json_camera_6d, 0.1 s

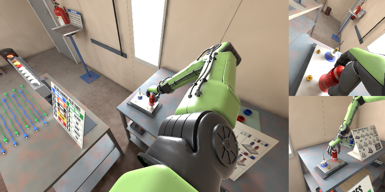R 58 17 832, 0 65 76, -64 -59 50, 55, tips 15 12 124, 24 82 126, 6 82 125, -10 40 66. Base. Head -52 50. Camera 1586, 0 -64 -77
{"arm": {"position": [0.058, 0.017, 0.832], "rotation": [-0.770, 0.488, -0.411, -0.638, -0.587, 0.498], "gripper": 0.055, "thumb": [0.015, 0.012, 0.124], "index": [0.024, 0.082, 0.126], "middle": [0.006, 0.082, 0.125], "ring": [-0.010, 0.040, 0.066]}, "base": [0.000, 0.000, 0.000], "head": [-0.909, 0.873]}

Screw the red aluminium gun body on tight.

{"arm": {"position": [0.057, 0.016, 0.832], "rotation": [-0.661, 0.572, -0.486, -0.750, -0.506, 0.426], "gripper": 0.055, "thumb": [0.015, 0.011, 0.124], "index": [0.024, 0.082, 0.126], "middle": [0.006, 0.082, 0.125], "ring": [-0.010, 0.040, 0.065]}, "base": [0.000, 0.000, 0.000], "head": [-0.909, 0.873]}
